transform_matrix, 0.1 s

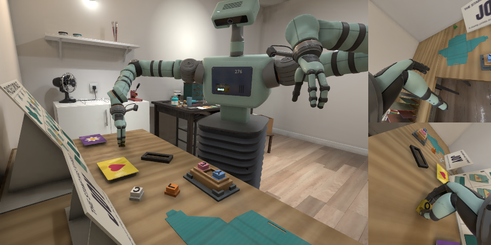R 480 -326 22, 0 0 -100, 68 73 0, 21, tips 13 22 104, 18 55 105, 3 55 106. L 440 290 241, 0 0 -100, -90 -43 0, 81, tips 13 10 103, 18 -89 104, 3 -90 105. Base. Camera 992 272 290, -84 -49 -24, -51 86 3
right matrix: -0.733 0.681 0.002 0.480 0.681 0.733 0.001 -0.326 -0.001 0.003 -1.000 0.022; gripper: 0.021; thumb: 0.013 0.022 0.104; index: 0.018 0.055 0.105; middle: 0.003 0.055 0.106
left matrix: 0.433 -0.901 -0.002 0.440 -0.901 -0.433 -0.001 0.290 0.000 0.003 -1.000 0.241; gripper: 0.081; thumb: 0.013 0.010 0.103; index: 0.018 -0.089 0.104; middle: 0.003 -0.090 0.105
base: 0.000 0.000 0.000

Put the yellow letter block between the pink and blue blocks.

right matrix: -0.733 0.681 0.003 0.480 0.681 0.733 0.001 -0.325 -0.001 0.003 -1.000 0.031; gripper: 0.006; thumb: 0.013 0.028 0.103; index: 0.018 0.053 0.105; middle: 0.003 0.053 0.105
left matrix: 0.433 -0.901 -0.002 0.440 -0.901 -0.433 -0.001 0.290 0.000 0.002 -1.000 0.241
